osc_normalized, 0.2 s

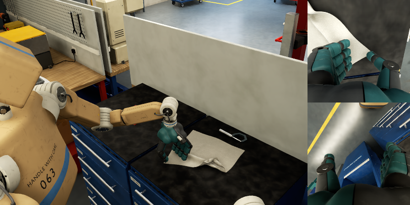R 660 -242 179, 0 0 -100, 0 100 0, 156, tips 0 -96 181, 43 93 184, 14 93 184, -14 93 184, -43 93 184. L 461 439 36, 1 0 -100, -84 -55 -1, 50, tips 0 39 180, 43 -36 183, 14 -36 183, -14 -36 183, -43 -36 183. Camera 522 -673 1001, -10 85 -52, 99 7 -7

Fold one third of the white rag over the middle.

[0.000, 0.000, 0.000, 0.000, 0.000, 0.000, -1.00, 0.000, 0.000, 0.000, 0.000, 0.000, 0.000, 0.000, 0.000, 0.000, 0.000, 0.000, 0.000, 0.000, 0.000, 0.000, -0.003, 0.000, -0.026, 0.000, 0.000, 0.000, 0.35, 0.000, 0.000, 0.000, 0.000, 0.000, 0.000, 0.000, 0.000, 0.000, 0.000, 0.000, 0.000, 0.000, 0.000, 0.000]
